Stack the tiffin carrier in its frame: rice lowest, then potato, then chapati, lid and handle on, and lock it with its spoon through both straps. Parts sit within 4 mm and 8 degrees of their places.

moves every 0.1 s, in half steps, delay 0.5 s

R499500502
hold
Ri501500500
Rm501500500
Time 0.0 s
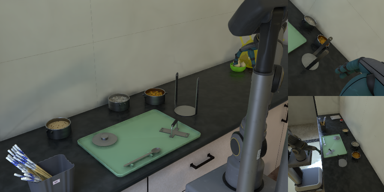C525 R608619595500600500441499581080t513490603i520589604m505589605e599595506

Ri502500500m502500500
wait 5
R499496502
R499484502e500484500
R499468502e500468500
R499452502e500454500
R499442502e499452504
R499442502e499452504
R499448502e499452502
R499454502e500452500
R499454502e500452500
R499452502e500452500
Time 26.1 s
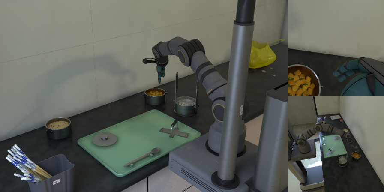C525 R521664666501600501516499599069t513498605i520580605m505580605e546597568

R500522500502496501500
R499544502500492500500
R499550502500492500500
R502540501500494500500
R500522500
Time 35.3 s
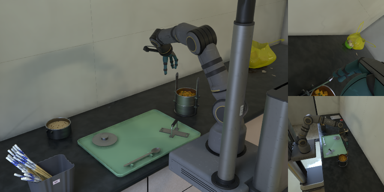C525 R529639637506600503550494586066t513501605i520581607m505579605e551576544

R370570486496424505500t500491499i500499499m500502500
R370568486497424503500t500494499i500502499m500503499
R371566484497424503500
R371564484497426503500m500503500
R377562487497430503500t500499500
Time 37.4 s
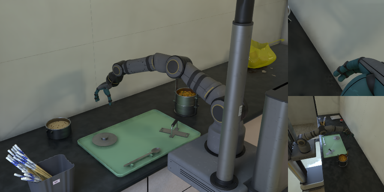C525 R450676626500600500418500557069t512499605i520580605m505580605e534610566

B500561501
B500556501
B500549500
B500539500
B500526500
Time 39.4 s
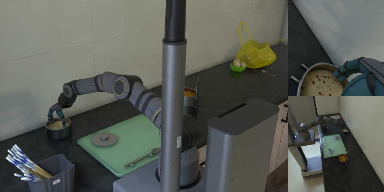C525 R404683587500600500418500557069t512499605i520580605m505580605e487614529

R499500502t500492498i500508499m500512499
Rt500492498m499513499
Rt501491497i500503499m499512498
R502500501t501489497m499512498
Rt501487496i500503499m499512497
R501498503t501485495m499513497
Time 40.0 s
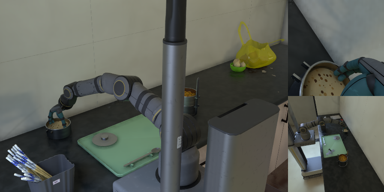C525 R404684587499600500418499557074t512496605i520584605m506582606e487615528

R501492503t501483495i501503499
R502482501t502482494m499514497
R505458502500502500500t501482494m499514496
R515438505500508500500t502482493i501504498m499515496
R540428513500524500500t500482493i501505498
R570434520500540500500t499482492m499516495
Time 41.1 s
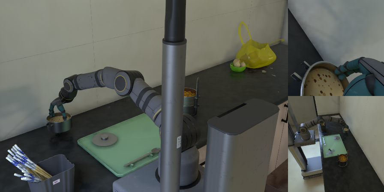C525 R407675588500600500422499562077t513496604i520587605m506586606e489608527

R598444526500556500500t501478490i500499501
R597444524501556498500i500498501m499522494
R597444524501558498500t498478489i500497500m499523493
R595444523501558498500t502477489i500502500m500524493
R596446525503558499500t503477489i501505499m500525492
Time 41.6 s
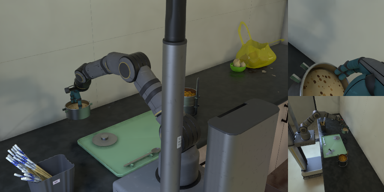C525 R428662594499600502456498590077t513495604i520585604m505585606e494590517

R595444527501558498500t504476489i501506499m500527492
R595444527501556498500t500476488i501506498m500527491
R593444528501556498500t502474487i500507498m499528491
R593446528502556496500t503473486i500507497m499528490
R591450527502556496500t504472486i501508497m499528490
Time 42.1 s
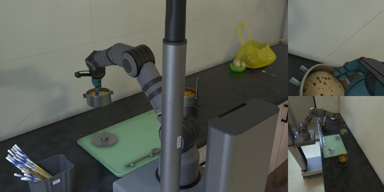C525 R451650600499600502501498600077t510494603i519583606m505584606e497583511

R589454527501552498500t503470485i501508497m499528489
R573460522501544498500t503469484m499529489
R559468515501532498500i501509497
R532480508501518498500m499529488
R514490502t504468484i501509496m499530488
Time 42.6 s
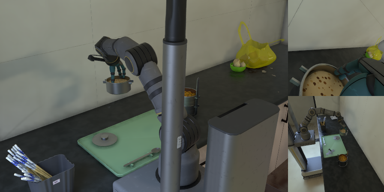C525 R473637607501600503546497589077t511496605i519586605m505587606e499582511

R502496501500502500500i501509496
Rt504468484i502510496m499530487
Rm499531487
Rt504467483
Rt504466483i501509496
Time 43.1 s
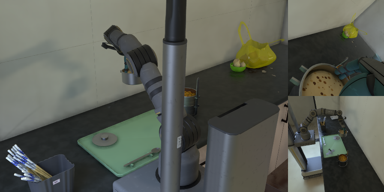C525 R489629611503600503571495570078t511496605i520587605m505587606e500585516

Rt504465482m498531486 B499498500
Ri501508497 B497491500
Rt503464481i501504499 B493480500
Ri500503499m498532485 B489467500
Rt503463480i500503499m497532485 B486456500
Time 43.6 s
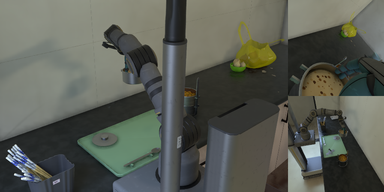C525 R489629611503600503572495569078t513497605i520588604m506588606e500585517

Ri500502499m497533485 B483448500
Rt504463479i500501499 B481443500
Ri500499500m497535484 B480440500
Ri500497501 B480439500
Ri500496502 B481442500
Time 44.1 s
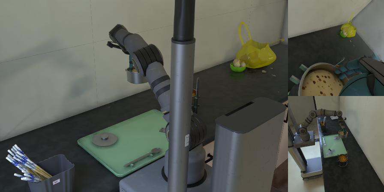C525 R496629614504600503572495569078t513497605i520587604m506587606e507585520

Ri500500501m498537484 B483447500
Ri501504500 B485455500
Rt505465480i501505499 B488465500
B492476500
Rt506464479i500505498 B497489500
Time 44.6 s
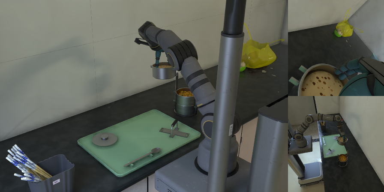C525 R527629626503600503572495569078t512495605i519586604m505586606e537585532

Ri500506498m499537484
Ri501507498
Ri501508497
Ri501509497
Rt505464479i500509496
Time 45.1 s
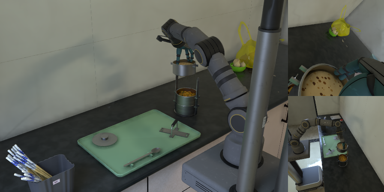C525 R549629635503600503572496569077t512495605i520585606m505586606e558585541

Ri500510496
Ri500510496
Ri500511496
hold
Ri500511495
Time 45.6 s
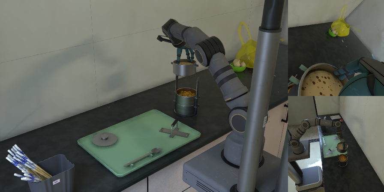C525 R548629635503600503572495569077t513495605i520585606m505586606e559585541

hold
Ri500512494
hold
Ri500510496
Ri501508497m498536483
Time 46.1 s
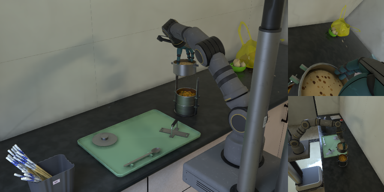C525 R548629635503600503572495569078t514496605i520587605m505586606e559585541

Ri501506498
Rt504463479i500504499
Ri500502500
Ri500499501
Ri500497501
Ri500496502
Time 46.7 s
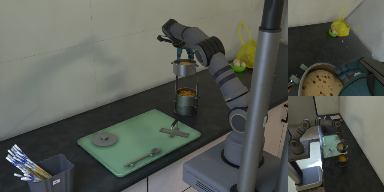C525 R548629635503600503572495569078t514496605i520587603m506587606e559585541

Rt504464479i500499501m497536483
Ri500503500
Ri500505499
hold
Ri501505498
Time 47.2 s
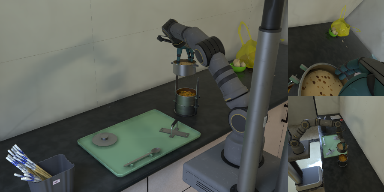C525 R548629635503600503572495569077t514496605i520585604m506586606e559585541

Rm498537484
Ri501506498
Ri501508497
hold
Rt503465480i501509497
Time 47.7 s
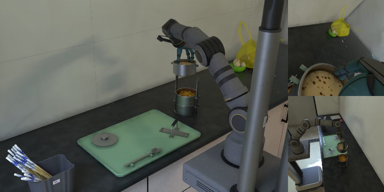C525 R548629635503600503572495569077t514495605i519585606m505585606e559585541

Rt503465479i501509496
Rt502465479i502510496
Ri502510496
Ri502510496
Rt501465480m498535483
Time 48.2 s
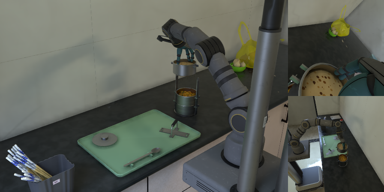C525 R548629635503600503572495569077t514495605i520585606m505586606e559585541

Rt501465481i502510496
Rt500465481
Rt502465481i502510496
hold
Rt504464481i502508497
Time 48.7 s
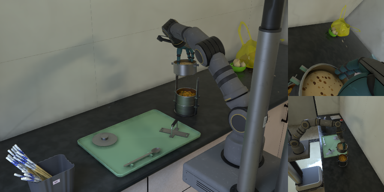C525 R548629635503600503572495569078t512496605i520587604m505587606e559585541

Ri501506497
Rt504464481i501504498m498533484
Rt505464481i501503499
Ri501500501
Ri501498501
Rt505465481i501497501
hold
Ri500502500m499535484
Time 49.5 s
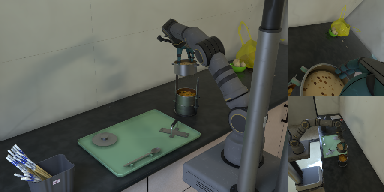C525 R548629635503600503572495569078t510497605i520588603m505588605e559585541

Ri499504500
Rt506466482
Ri499504499
Ri500505498
Rt505466482i500505498
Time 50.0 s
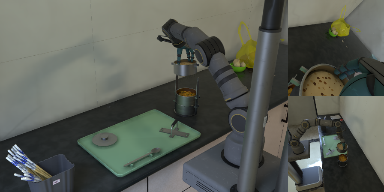C525 R548629635503600503572495569077t510496605i521585605m505587605e559585541

Ri500505498
Ri500506498
hold
hold
Rt504466481i500507497
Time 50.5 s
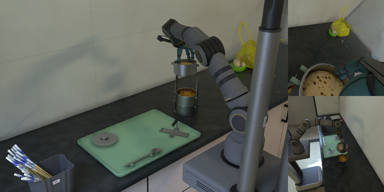C525 R548629635503600503572495569077t512496605i520586605m505587605e559585541

Rm500535484
hold
R500500500t503466481i501508496
R502502501504500502500t503466482i501509496
R503508499507500503500m499535484
R504510500509500504500
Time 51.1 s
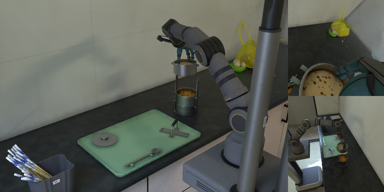C525 R548629635503600503572495569077t512497605i520587605m505587605e559585541

R503512497511500505500i501509496m498534484
R507518503509500504500i501509496
R512528508507500503500t503466483i501510496
R516534518
R519534526t503466483
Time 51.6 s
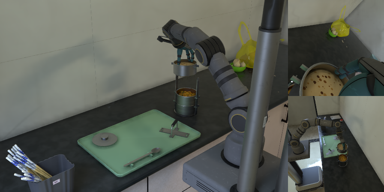C525 R548630636502600505572495569077t512497605i520587605m506588605e559584540

R518534523t503466483i501509496m497533484
R513536515
R506538505
R501536503
R500544500i502509496
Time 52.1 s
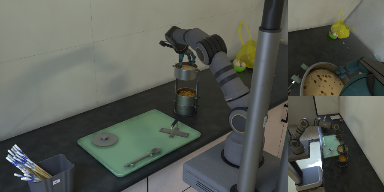C525 R550635637500599511572492569077t512499606i520589604m506589605e559583538

R501554498
R500554500
R499548502
R499536502m497532484
R502526501
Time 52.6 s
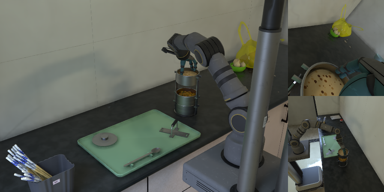C525 R553644640499599512572492569078t512499606i519589604m506590605e558586541

R502514501t504466483i503508496
hold
R502504501
Rt504466483m496532485
hold
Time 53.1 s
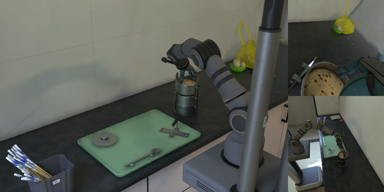C525 R552656640500599511572492569078t512499606i519589604m506590605e556589543

hold
Rt504466483
R500502500497500501500
R501500498496500500500t505466483m496531485
R501498498496500498500
R499496497496500498500
R499496497496500498500
R499494497496500498500m495531485
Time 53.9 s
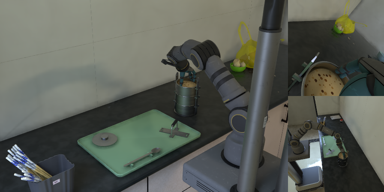C525 R553657640500599512572492569077t513499606i520589604m506590605e555589543

R501494498496500498500
R501498498
R500504500
hold
R499502502t504465483
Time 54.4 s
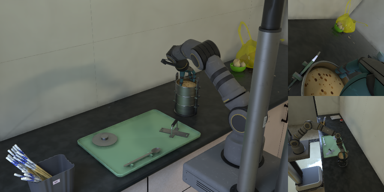C525 R552657640501600509572493569077t514499606i520589604m506590605e555589543

hold
R500500500t505465483m495530486
hold
Rt503477491i501504498m497520493
R500500500500502500500t500493497i500497501m500501499
